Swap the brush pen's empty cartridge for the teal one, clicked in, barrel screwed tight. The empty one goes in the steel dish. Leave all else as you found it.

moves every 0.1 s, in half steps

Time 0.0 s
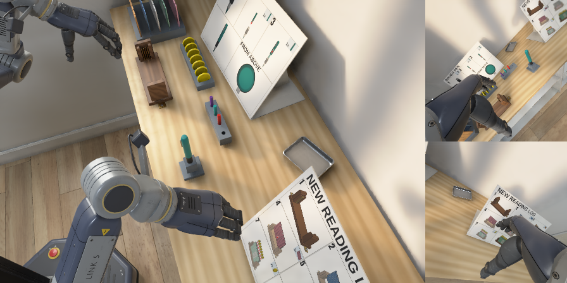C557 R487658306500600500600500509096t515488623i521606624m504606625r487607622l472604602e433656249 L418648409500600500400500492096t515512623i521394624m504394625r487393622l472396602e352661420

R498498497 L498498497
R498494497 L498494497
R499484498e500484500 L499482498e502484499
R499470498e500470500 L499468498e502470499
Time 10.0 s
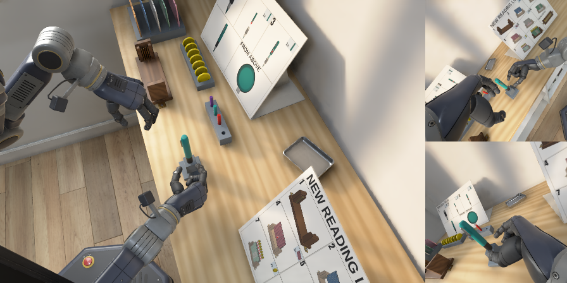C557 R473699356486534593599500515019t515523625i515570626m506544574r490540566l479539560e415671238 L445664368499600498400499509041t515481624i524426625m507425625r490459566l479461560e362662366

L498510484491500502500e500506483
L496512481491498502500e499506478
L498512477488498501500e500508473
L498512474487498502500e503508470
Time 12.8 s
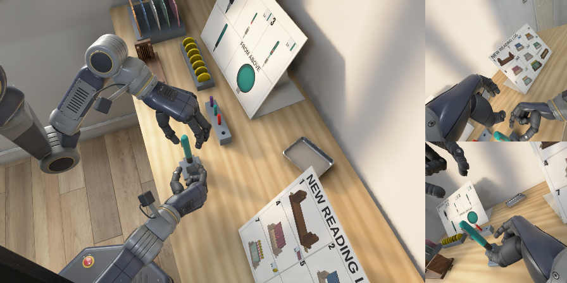C557 R473699356486534593599500515019t515523625i515570626m506544574r490540566l479539560e415671238 L477658353515597480405519523041t515481624i524426625m507425625r490459566l479461560e396671357

L496514528515502507500e494492539
L493516528514502509500e493490538
L489516526514500509500e489490533
L488518524513500508500e487492530
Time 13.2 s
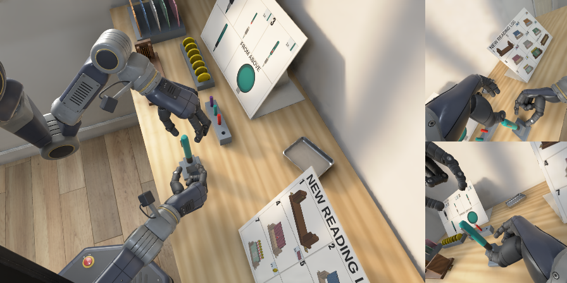C557 R473699356486534593599500515019t515523625i515570626m506544574r490540566l479539560e415671238 L476662360508599490404511526041t515481624i524426625m507425625r490459566l479461560e395669365

L488516521510500507500e487494527
L486516518509500508500e488492524
L486514515508500507500e489492518
L490512513506500505500e491494514
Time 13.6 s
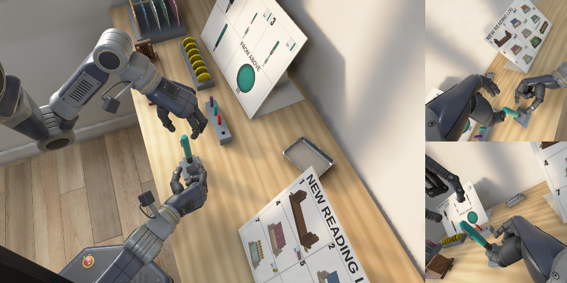C557 R473699356486534593599500515019t515523625i515570626m506544574r490540566l479539560e415671238 L473666364503600497404503527041t515481624i524426625m507425625r490459566l479461560e392668369

L492508509504500505500e495496514
L494504505502500503500e497496510
L496502501e496498505
Le500498503
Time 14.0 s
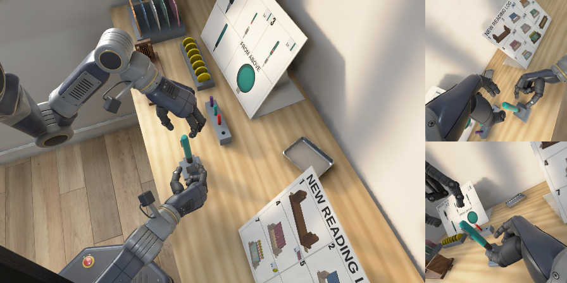C557 R473699356486534593599500515019t515523625i515570626m506544574r490540566l479539560e415671238 L472668366500600499404500527041t515481624i524426625m507425625r490459566l479461560e390667371

hold
hold
R500504513 L497510500
R499510528 L499524498
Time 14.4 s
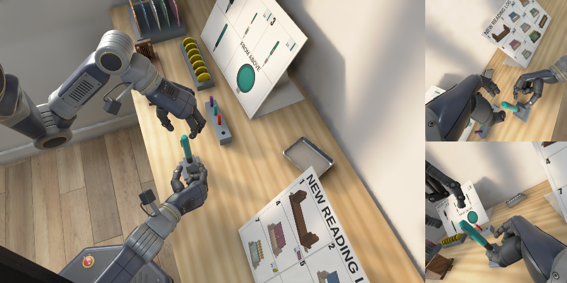C557 R473700358486534593599500515019t515523625i515570626m506544574r490540566l479539560e415671239 L472669366500600499404500526041t515481624i524426625m507425625r490459566l479461560e390668370

R495512534 L499540496
R495512531 L498550497
R495510524 L497552500
R495506514 L499548498
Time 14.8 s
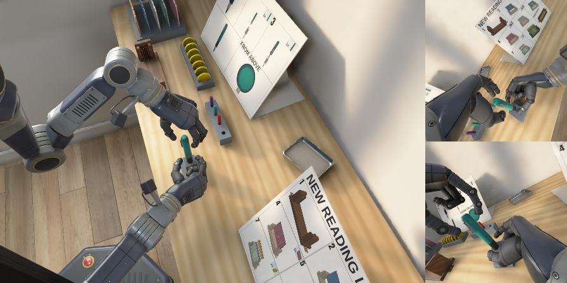C557 R472702364486534593599500515019t515523625i515570626m506544574r490540566l479539560e416670246 L472680366500600499404500526041t515481624i524426625m507425625r490459566l479461560e388671356

R498500504 L498544497
R500498500 L496540498
L497530500
L499518498503506500500
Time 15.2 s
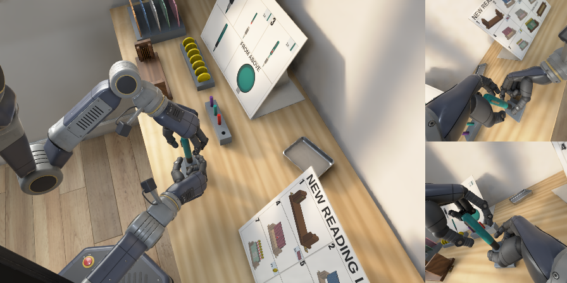C557 R473702365486534593599500515019t515523625i515570626m506544574r490540566l479539560e416670247 L472688366500600499404500527041t515481624i524426625m507425625r490459566l479461560e388672343

L499508498501540502500e501498562
L499500498500578500500e503488629
R497500500 L501496502499594498500e511472656
L498500501500596500500
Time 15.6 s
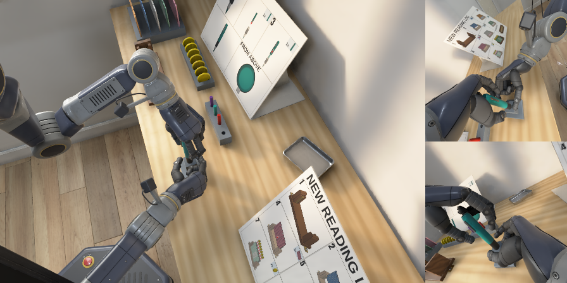C557 R472703365486535593599500515019t515523625i515570626m506544574r490540566l479539560e416670247 L472689367500600500434500575041t515481624i524426625m507425625r490459566l479461560e390669365

L499498498500596500500
L498496497500596500500
L498496497498594501500e565444581
L498498497498590501500e564434580
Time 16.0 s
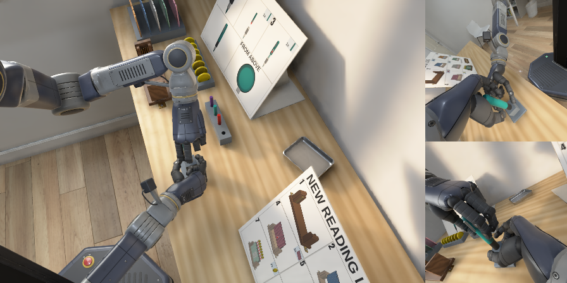C557 R472703365486534593599500515019t515523625i515570626m506544574r490540566l479539560e416670247 L472689366499600500500500600041t515481624i524426625m507425625r490459566l479461560e401658387

L499498498499568498500e549438563
L498498501499542498500e531454542
L497498500500520500500
hold
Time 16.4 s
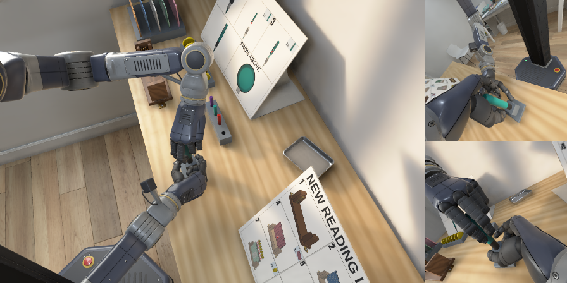C557 R472703365486534593599500515019t515523625i515570626m506544574r490540566l479539560e416670247 L472689366500600500529500596041t515481624i524426625m507425625r490459566l479461560e409648397

hold
hold
R498500501 L497498500e499494506
R500500503 L497500502t500496500i500504500m500504500e497490510
L497500502t500488500i500512500m500512500e498494507
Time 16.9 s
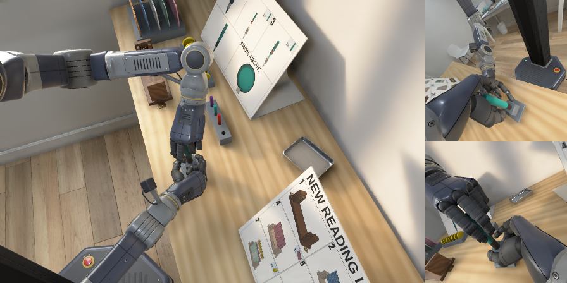C557 R472703365486535593599500515019t515523625i515570626m506544574r490540566l479539560e416670247 L472689367500600500528500596040t515480624i524426625m507426625r490459566l479461560e409647398

Lt500488500m500512500
Lt500489500i500510500m500511500
Lt501489497i499506499m499506498l500500499
Lt500499500i500503500m500503500
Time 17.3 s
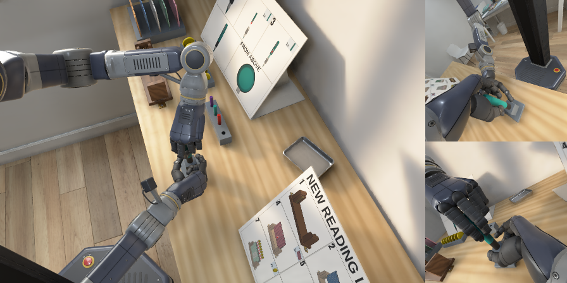C557 R473703365486534593599500515019t515523625i515570626m506544574r490540566l479539560e416670247 L472689367500600500528500596013t515467624i524440625m507439626r490459566l479461560e408647398

R497498500 Lt501489496i499505498m499507497r500500499
Lt502476490i498512495m499515493r500500497l501500497
Lt504466483i497516493m499518490
Lt502472487i498512495m499516492r500500497
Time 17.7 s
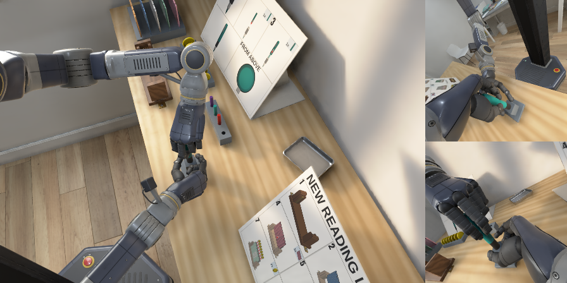C557 R473703365486535593599500515019t515523625i515570626m506544574r490540566l479539560e416670248 L472689367500600500528500596008t516464623i523444623m506440625r490459563l479461557e409647398

Lt500481493i499506498m499513494r500500497l501500498
Lt500483493l501500498
Lt499485495i499504499m500512495r500500497l500500498
Lt499488496i500503499m500510496l500500498
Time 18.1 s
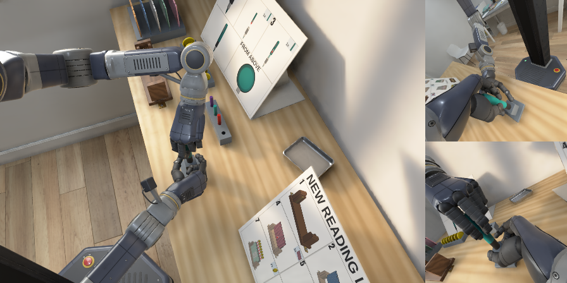C557 R472703365486535593599500515019t515523625i515570626m506544574r490540566l479539560e416670248 L472689367500600500528500596008t516464623i523444624m506439625r490460560l479461555e408647398

R499498498 Lt498490497i500502499r500499497l500500498
Rt501506500i500496500 Lt498491497m500509496l500499498
Ri500495500 Lt498491497i499501500
Rt500506500i499495500 Lm500508496r499499498l500499499
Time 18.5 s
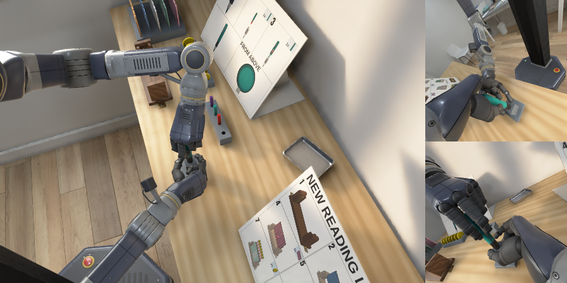C557 R473703365486535593599500515013t515527625i515568626m506544574r490540566l479539560e416670248 L472689367500600500528500596009t516465623i523444624m506439625r491459557l479460552e409647398

Rt500505500i500495500 Lt498489497m500509496l500499499
Rt500504500i500494500 Li500502499r499499499
Rt500505500i501494500 Li500503499m500510496r500499499l500499499
Rt500505500i501494500
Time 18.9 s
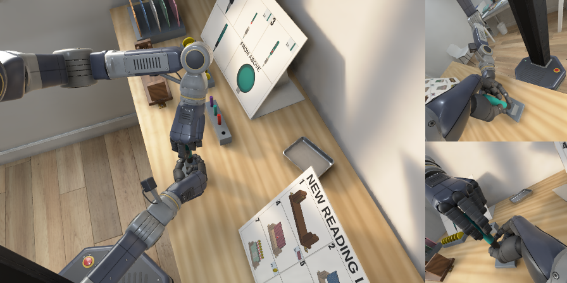C557 R473703365486535593599500515006t515532625i515562626m506544574r490540566l479539560e416670248 L472689367500600500528500596009t515465624i523444624m506439625r490458556l478459551e409647398

R498498497t500509497i501490497r500500499l500500499 Lt498490497i500501500
Rt503528488i505472487m500500497r500500497l500500498 Lt498491497m500509497r500499500
R499498498t506541477i509460475l501500497 Lt498492497m500508497
Rt505538479i508462477m500500497r500500497 Lt498493498i499500500m500507497
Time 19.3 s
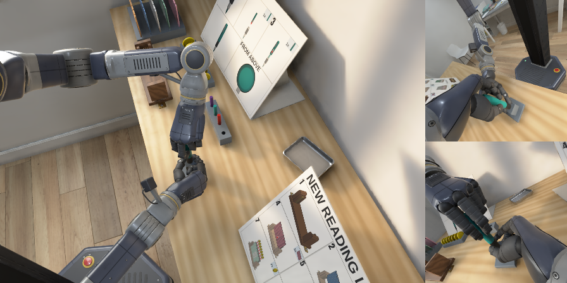C557 R472703366486535593599500515002t515534624i516559625m506544572r490540564l479539558e416670248 L472689367500600500528500596009t515465624i524444624m506439626r490457556l478458551e409647398

Rt505540478i508461476m500500497r500500497l501501497 Lt498494498
Rm500500497r500500497 Lt497495498i500499500
Rt505538479i508461477m500500497r500500497l500500498
Rt504536481i507463479m500500497r500500497l500500498 Lt497494498
Rt504534483i507465481m500500497l500500498 Lt498489496i500503499m500509496l500500501
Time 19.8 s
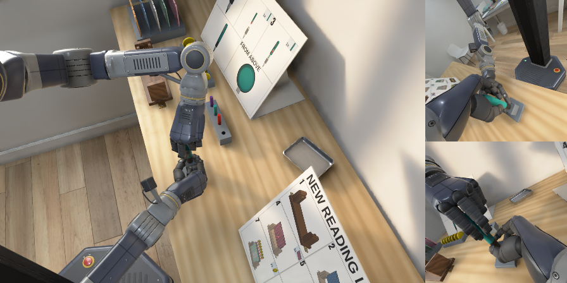C557 R472703366486535593599500515002t515535624i516560626m506544568r490540560l479540554e416670248 L472689367500600500528500596011t515466624i523443624m506439625r490457556l478458551e409647398

Rt504533484i506467482m500500497r500501497l500501498 Lt499480493i499508498m500514494r500501501
Rt504532485i506468483m500500497l500501498 L496498498500498500500t501473489i498511496m499517492
Rt504531486i506468484m500500497 L497498500500488500500t501473488m499518491
Ri506469484m500501498r499501499l500501499 L499498498500474500500t500473488m498519490r500499499
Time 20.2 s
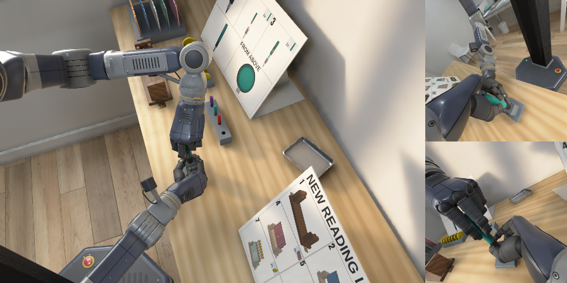C557 R473703365486534593599500515002t515534624i516560626m506544564r490541557l478541552e416670248 L472689367500600500524500597007t515464623i523446624m507439626r490458557l478458552e407648398

L499498498502446499500t499480492i499505498m499517492l501500499
Rt504530487i506470485r500501499 L497498500502418499500t500482493i499503499m500516492
Ri506469485r500501499 L497498500500406500500t503480493i500499501m502519491e422548451
Rt504531486i507467483 L499498498500406500500t504481493m499517493
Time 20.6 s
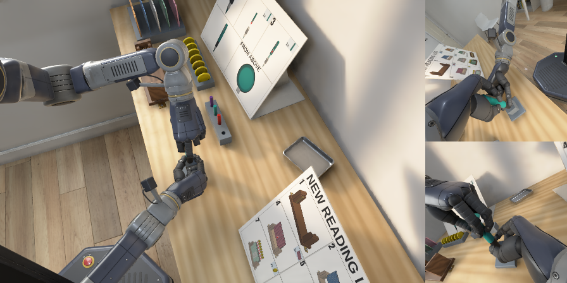C557 R472703366486535593599500515002t515535624i515561626m506545563r490542556l478542551e416670248 L471689367500600500470500595006t510464623i522450622m507437626r490457556l478458551e394656390

L499500498502406499500t506486496i501496502m499515494
Rt504529487 L499500498502408499500t507486495m500516493
L499500498501432502500i500497501
L499500498501456502500t503488496m498515494
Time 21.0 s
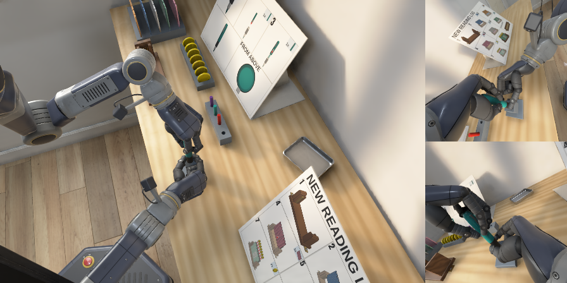C557 R472703366486535593599500515002t515536624i515561626m506545563r490543556l478542551e416670248 L472689367500600499419501559007t515463623i524446624m507437626r490457556l478458551e383667370

Rt504528487i507467483r500501500 L497500500501466502500t500492497m499514494e493514453
L497500500501468502500t500488496i499503499m499518492
L499500498502470499500t500489496i499502499e506516431
L499498498502468499500t501484494i499503498m499518491e535520379
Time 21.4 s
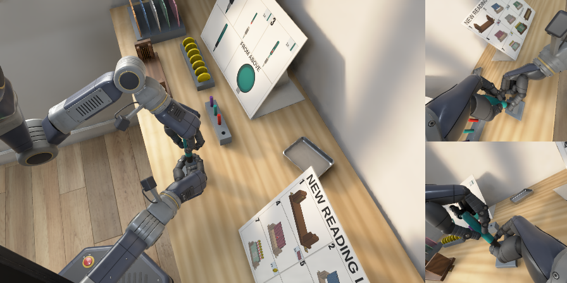C557 R472703366486535593599500515002t515535624i515561626m506545563r490543556l478542551e416670248 L472689367500600499407501537007t515464623i523446624m506438626r490457556l478458551e383670357

L499498498501462502500t501483494
L499500498501456502500i499503499m500518491e550494359
L496498498503454500500t500488495i500501500m500516492e524486398
L493500498501452502500t499487495e499486431
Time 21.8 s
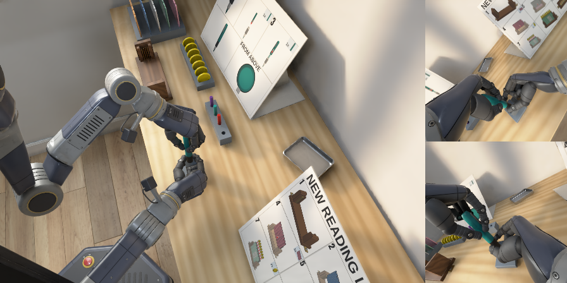C557 R472703366486534593599500515003t516535624i515560626m506545563r490543556l478542551e416670248 L472689367500600499400500506007t515464623i523446624m506439626r490457556l478458551e392670328

Rt504531486i507467483 L496500501501434502500m499516492e483484440
Rt504532485i507466482 L498500501501414502500t499485495m500517492
L497500500503406500500t500482494i499503499m500518491
L497500500503406500500t500479492i498505498m499519490
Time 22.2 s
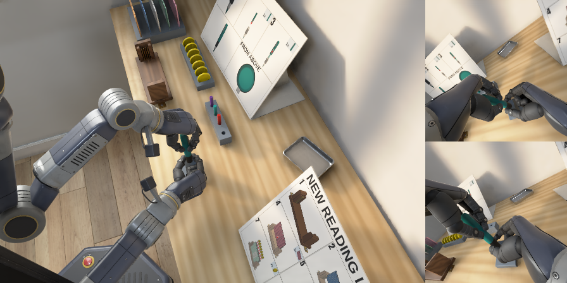C557 R472703366486535593599500515003t515535624i516560626m506545563r490543556l478542551e416670248 L472689367500600499414500448007t516464623i523446624m506439626r490457556l478458551e391664311

L498502501501406502500t500478491m499520490
Rt505531486i506467483 L500502503501410502500t500484494i499503499m501515493
Rt505531486i506468484 L498500504503434500500t499495498i500501499m504505498
L497498502503464500500t498501500i501499500m504497501
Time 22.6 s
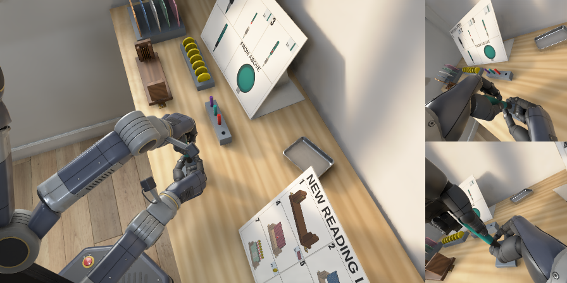C557 R472703366486534593599500515003t515534624i516559626m506545563r490543556l478542551e416670248 L472689367501600499461500408006t518464624i523446624m504440626r490457556l478458551e400654296

Rt505530487i505470485 L497500502501490502500t498502500i501498500m501496500
L498500501501512502500t498503500i500497500m500495500
Rt505529488i505471486 L497502500498548501500t499503500i500496500m500495500
L497502500498580501500t498508500i501488501m501494500r500502504l500500503
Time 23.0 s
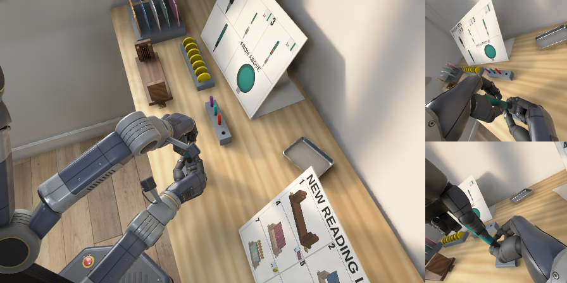C557 R472703366486534593599500515003t515534624i516559626m506545563r490543556l478542551e416670248 L472689367500600499451499413016t517469624i524442624m505435626r490457556l478458551e398656298

Rt505528488i505472486 L498498501502594499500t498508500i500487502l500501503
Ri505473487 L500496500502598499500t498507500i500490501r500502507l501502506
Ri505472487 L502496499499598498500t499502500i499497500r500500504l500501503
Rt504530487i506470485 L500496497499598498500t500499500i500501500r500500504
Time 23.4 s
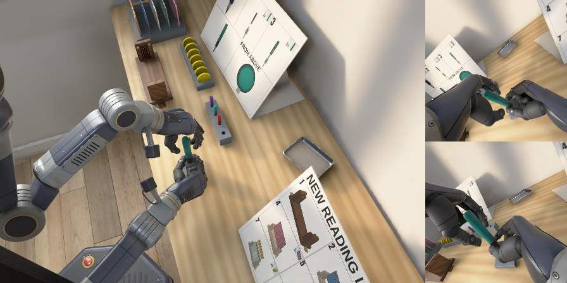C557 R473703365486534593599500515003t516534624i516559626m506545563r490543556l478542551e416670248 L472689367499600500406499465032t515477624i524430625m506431626r490459562l479460556e390667317

L500496497499598498500l500500502
L500496497499598498500r500500502
L498496497499598498500r500500502
L496498498500598500500r500501501l500500502
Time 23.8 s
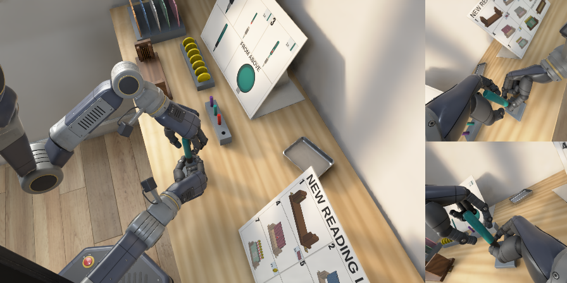C557 R473703365486534593599500515003t516534624i516559626m506545563r490543556l478542551e416670248 L472689367500600500407500536029t515475624i524431625m506431626r490459565l478460558e389672348

L496498498500598500500r500501501
L498498497497598500500e524460644
L498498497497598500500l501501500
L496498498497598500500
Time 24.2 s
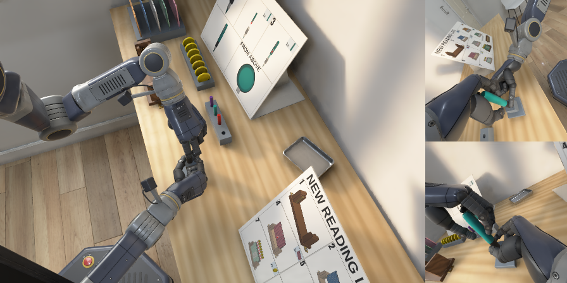C557 R473703365486535593599500515003t516534624i516559626m506545563r490543556l478542551e416670248 L472689367499600501454499589029t515475624i524431625m506431626r490460566l478461559e394664377

L496496498497598500500
L498496497499592498500e564436580
L498496497500570500500e550436568
L497498500500544500500e535452544
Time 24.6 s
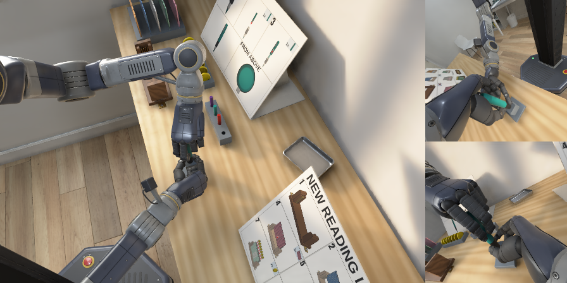C557 R473703365486534593599500515003t516534624i516559626m506545563r490543556l478542551e416670248 L472689367500600500519500598029t515475624i524431625m506431626r490460566l479461559e407652394

L497498500500522500500
hold
L498498497
hold
hold
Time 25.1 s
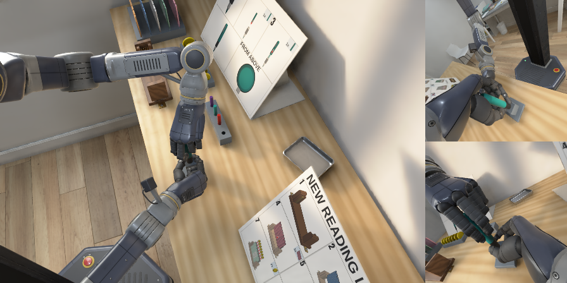C557 R473703365486534593599500515003t516534624i516559626m506545563r490543556l478542551e416670248 L472689367500600500528500596029t515475624i524431625m506431626r490460566l479461559e409649396

L501498494e502492506
L503498490t500497500i500504500m500505499e504488509
Lt500491500i500505500m500506499
Li500505500m500505500
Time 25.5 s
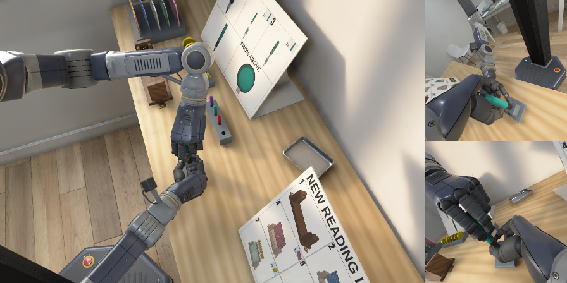C557 R473703365486534593599500515003t516534624i516559626m506545563r490543556l478542551e416670248 L472689366500600500528500596023t515472624i524434625m506435625r490460566l479461559e409647398

Lt500497500i500505500m500504500
Lt500502500i500505500m500504500
Lt501496499i499502499m500502499
Lt503477492i498509496m500509495r500499498l500499498
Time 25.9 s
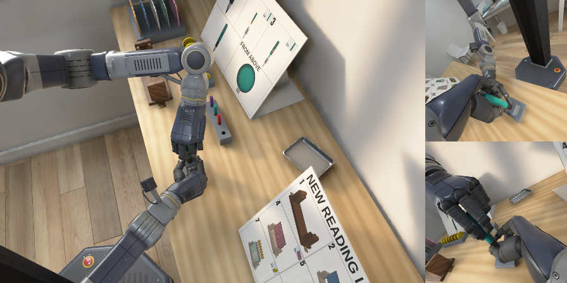C557 R473703365486534593599500515003t516534624i516559626m506545563r490543556l478542551e416670248 L472689366500600500528500596015t515469624i524440625m506439625r490460566l479461559e409647397

Lt505462482i497516493m499516492r500500497l500500497
L499500498500498500500t505461479i497520492m499519490
L499498498500488500500t504464480i497519492r500500497l501500498
L499498498500474500500t503468483i497517493m498519491r500500497l501499498
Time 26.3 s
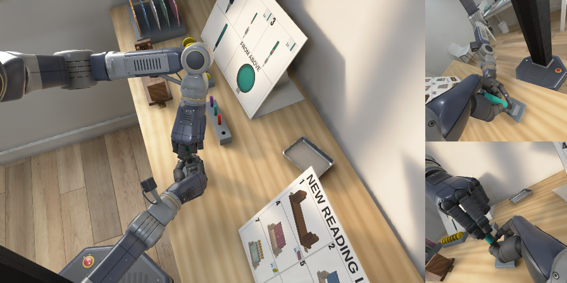C557 R473703365486534593599500515003t516534624i516559626m506545563r490543556l478542551e416670247 L472689366500600500524500597009t516464623i524442624m510439624r491460563l479461556e408648397

L499498498500446500500t502473488i498512495m495514494l501499498
L497498500500418500500t503481493i499507498m496510496r500500497l500500498
L496498498502406499500t503486495i499504498m499508496l500500498e420550449
L498498497502406499500t502489496i499503499m500508497r499500497l500500498
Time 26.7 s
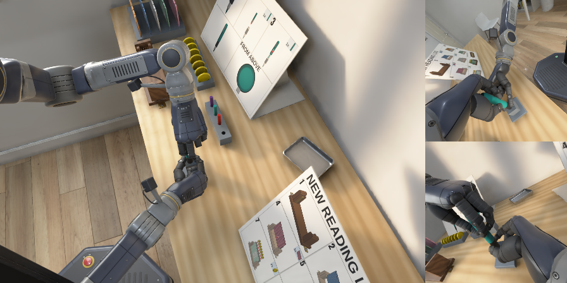C557 R473703365486535593599500515003t516534624i516559626m506545563r490543556l478542551e416670248 L472689366499600500470500595009t515464623i524442624m506438625r491460559l479460554e395657390

L500500497500406500500l500499498
L499500496500408500500t501485495i499506498m500511495r500499498
L498498497502422499500t502481493i498508497m500513494l500499499
L499500498502436499500t502478491i498509496m500514493r500498499e484530405
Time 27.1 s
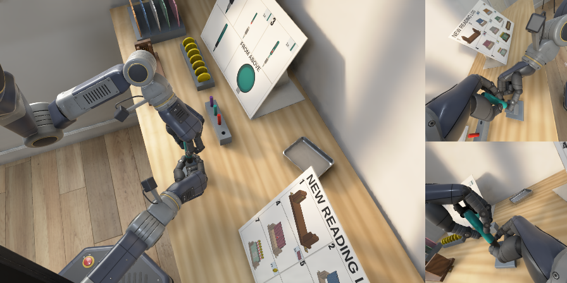C557 R473703365486534593599500515003t516534624i516560626m506545563r490543556l478542551e416670248 L472689366500600500417500556009t515464623i524442624m506438625r490459557l479459552e384668368

L499500498501442502500i498509497l500499499e503526393
L500498500500450500500m499514494e536522354
L500498497502460499500r499499499e555508345
L498500497501464502500
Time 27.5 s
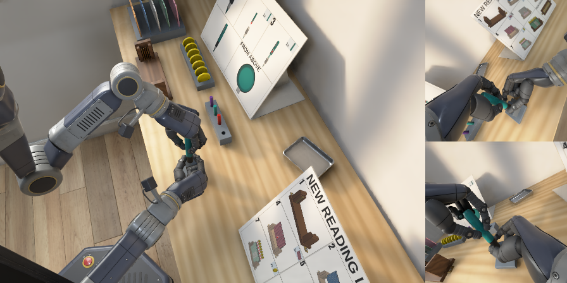C557 R473703366486534593599500515003t516535624i516560626m506545563r490543556l478542551e416670248 L473688366501600499402501520008t516464623i524443624m506439625r490458556l478458551e390672338

L495502496501466502500t501480492i498507497m499513494e518488420
L494502499501466502500t501482494i499506498m499512495r500499500
L496502498501454502500t500488496i499503499m499510496e489486451
L498502497501430502500t500490497i499502500m500509497e480482445
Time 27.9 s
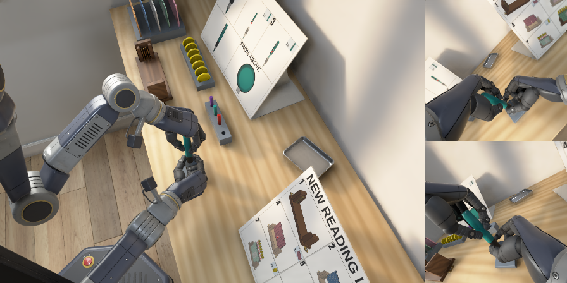C557 R473703366486535593599500515003t516535624i516560626m506545563r490543556l478542551e416670248 L472689366500600499401500489009t515464624i524443624m506439625r490457556l478458551e392669323

L498502497501414502500t500489496i499502499
L496500498501406502500t500488496i499503499m500509496e511460410
L497502500501406502500t500487496i499504499m500510496
L499502498501406502500t500485495i499505498
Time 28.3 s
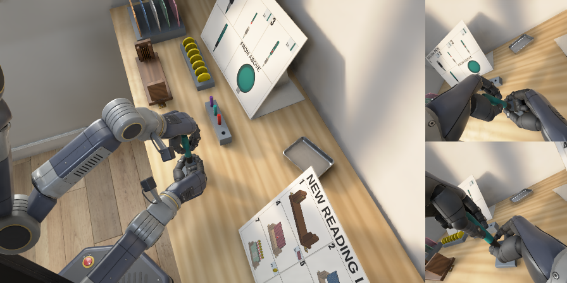C557 R472703366486535593599500515003t515534624i516560626m506545563r490543556l478542551e416670248 L472689366500600499430499429009t515465624i523443625m506439625r490457556l478458551e393661305

L499500498503418500500t500492497i500503499m500506498
L500500500503446500500t500499500i500499500m500501500
L498500501501476502500t500501500i500498500m500499500
L497500500500498500500t500502500i500496500m500497500
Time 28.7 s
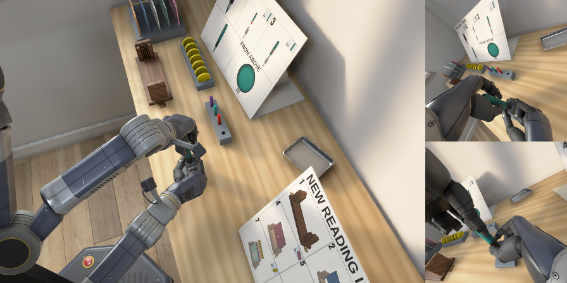C557 R472703366486535593599500515003t515534624i516560626m506545563r490543556l478542551e416670248 L472689366500600500466500406012t515467624i524442625m506438625r490457556l478458551e401654296

L497502500500526500500t500503500i500496500m500496500
L496502498498562501500t500507499i500492500m500493500r500501502l500501501
L497500500500586500500t500507500i500493501m500495500r500502503l500502504
L500496500500594497500r500503504l501502506
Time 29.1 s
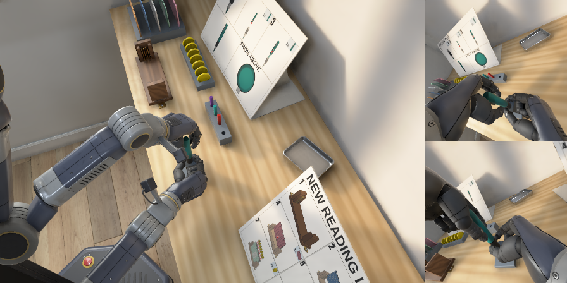C557 R473703365486534593599500515003t516534624i516560626m506545563r490543556l478542551e416670248 L472689366499600500432500427026t515473624i524434625m506432625r490458558l478459552e393660304

L500496500499596498500i500498501r500501506e475548593
L499498498500596500500i500499500r500500504
L499498498500596500500r500500502l500500502
L498498497497596500500r500500502l500500502
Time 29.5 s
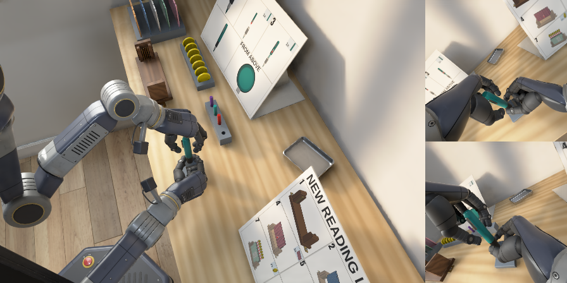C557 R473703365486534593599500515003t516534624i516560626m506545563r490543556l478542551e416670248 L472689366500600501400500491029t515476624i524432625m506431625r490459563l479461557e389670326

L499498498497596500500r500500502
L497500500498596501500r500500502l500500502
L496500498498596501500r500500502
L498498497497596500500e518468649
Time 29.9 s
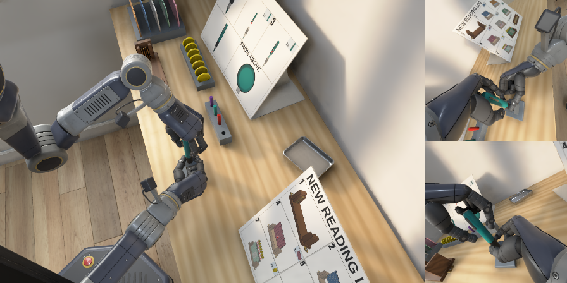C557 R473703365486535593599500515003t516534624i516560626m506545563r490543556l478542551e416670248 L473689366500600501420499559030t515476624i524432625m506431625r490459565l478461559e389670360

L498498497497596500500
L496500498498594501500
L496500498498594501500
L496500498500594500500
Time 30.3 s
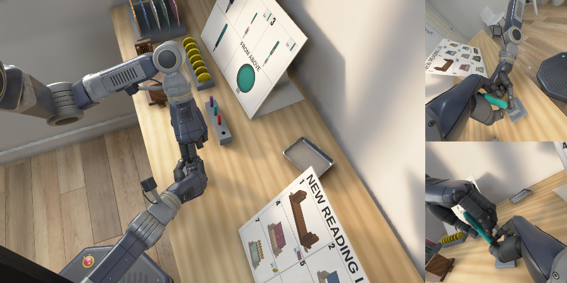C557 R473703365486535593599500515003t516534624i516560626m506545563r490543556l478542551e416670248 L472689366500600500480500598030t515476624i524432625m506431625r490459566l478461560e399660384

L499498498500584500500e560440565
L499498498500560500500e546444556
L497498500500534500500e528462534
L496498498498514501500
